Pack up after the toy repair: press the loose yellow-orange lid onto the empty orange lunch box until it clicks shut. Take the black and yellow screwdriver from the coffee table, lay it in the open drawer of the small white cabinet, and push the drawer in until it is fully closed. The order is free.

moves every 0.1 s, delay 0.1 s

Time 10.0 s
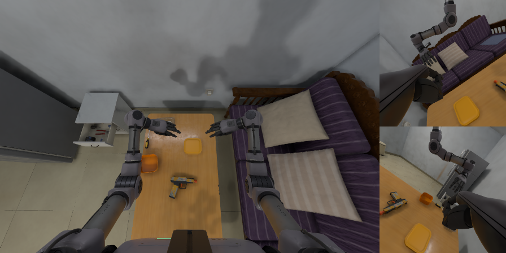C569 R545689312474596491404474496024t528581593i526607624m505635617r484606622l460602603e570644242 L462689313525596490404526505024t528419593i526393624m505366617r484394622l460398603e435646243 E500569

hold
hold
hold
R500501500 L500501500
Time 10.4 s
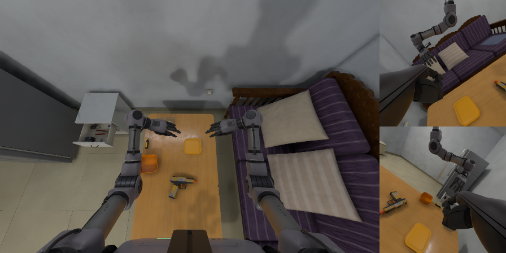C569 R545689312475596491403474496024t528581593i526607624m505635617r484606622l460602603e570644242 L462689313526596490404526505024t528419593i526393624m505366617r484394622l460398603e435646243 E500569

R500505500e500505500 L500505500e500505500
R500510500e500510500 L500510500e500510500
R500514500e500515500 L500514500e500515500
R500517500e500518500 L500518500e500518500
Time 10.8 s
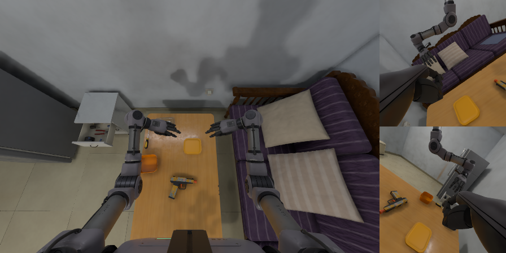C569 R545689312475596491403474496024t528581593i526607624m505635617r484606622l460602603e570644242 L462689313526596491404526505024t528419593i526393624m505366617r484394622l460398603e435645243 E500569

R500522500e500521500 L500522500e500521500
R500526500e499522500 L500526500e500522500
R500527500e499522500 L500527500e501522500
R500524500e500522500 L500524500e500522500
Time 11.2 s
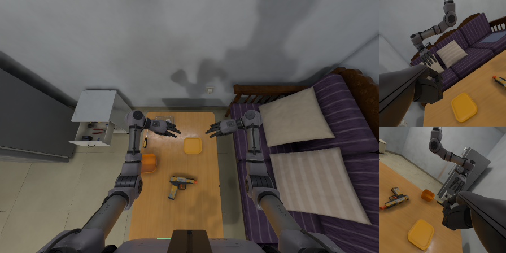C569 R545690312475596491403474496024t528581593i526607624m505635617r484606622l460602603e570643242 L462690313526596490404526505024t528419593i526393624m505366617r484394622l460398603e435644243 E500569

R500523500e500522500 L500522500e500522500
R500522500e500521500 L500521500e500521500
R500521500e500521500 L500521500e500521500
R500519500e500521500 L500519500e500521500
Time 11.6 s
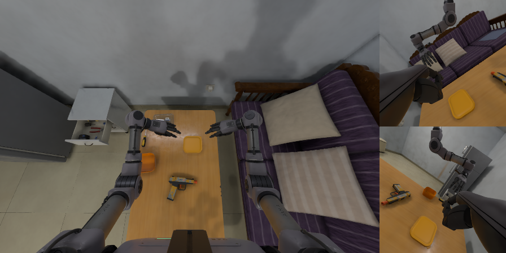C569 R545691312475596491403474496024t528581593i526607624m505635617r484606622l460602603e569643242 L462691313526596490404526505024t528419593i526393624m505366617r484394622l460398603e435645243 E500569

R500520500e500522500 L500521500e500522500
R500521500e500522500 L500521500e500522500
R500522500e500522500 L500522500e500522500
R500523500e500522500 L500523500e500522500
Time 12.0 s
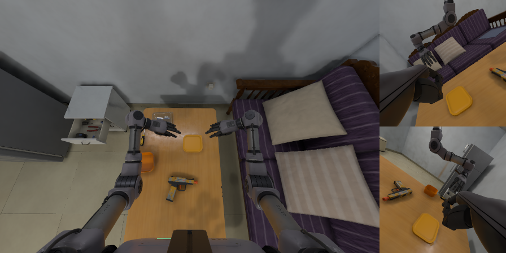C569 R545691312475596491403474496024t528581593i526607624m505635617r484606622l460602603e569643242 L462690313526596490404526505024t528419593i526393624m505366617r484394622l460398603e435644243 E500569

R500521500e500521500 L500522500e500521500
R500521500e500521500 L500521500e500521500
R500520500e500521500 L500519500e500521500
R500521500e500521500 L500520500e500521500
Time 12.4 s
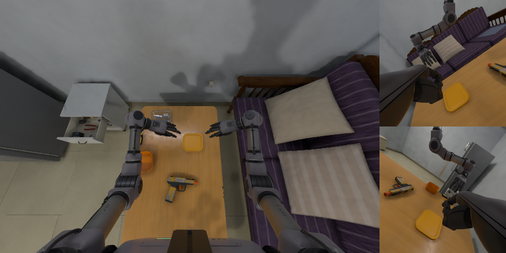C569 R545691312475596491403474496024t528581593i526607624m505635617r484606622l460602603e569643242 L462691313526596490404526505024t528419593i526393624m505366617r484394622l460398603e435645243 E500569

R500521500e500521500 L500521500e500521500
R500521500e500521500 L500522500e500521500
R500521500e500522500 L500522500e500521500
R500521500e500521500 L500521500e500521500
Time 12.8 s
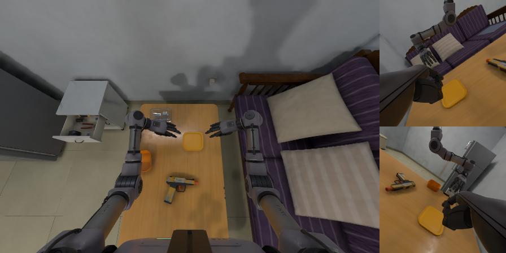C569 R545691312475596491403474496024t528581593i526607624m505635617r484606622l460602603e569643242 L462691313526596490404526505024t528419593i526393624m505366617r484394622l460398603e435645243 E500569

R500521500e500521500 L500520500e500521500
R500521500e500521500 L500520500e500521500
R500520500e500521500 L500520500e500521500
R500520500e500521500 L500521500e500521500
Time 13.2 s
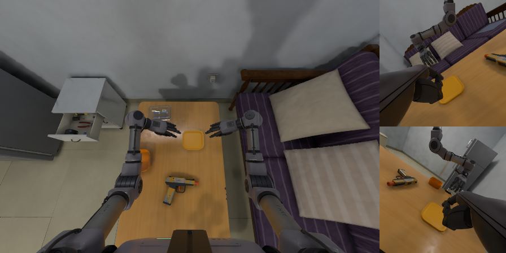C569 R545691312475596491403474496024t528581593i526607624m505635617r484606622l460602603e569643242 L462690313526596491404526505024t528419593i526393624m505366617r484394622l460398603e435645243 E500569

R500520500e500521500 L500520500e500521500
R500520500e500522500 L500520500e500522500
R500517500e501522499 L500517500e499522500
R500513500e501519499 L500513500e499518500
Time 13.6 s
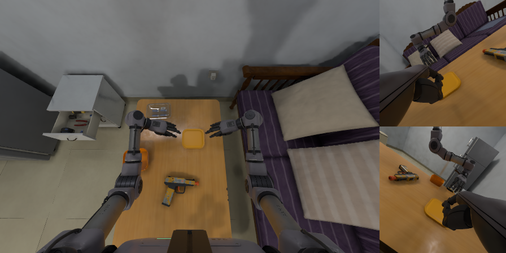C569 R545690313475596491403474496024t528581593i526607624m505635617r484606622l460602603e569643242 L462690313526596491404526505024t528419593i526393624m505366617r484394622l460398603e435644243 E500569

R500508500e501511500 L500508500e500511500
R500504500
hold
hold
hold
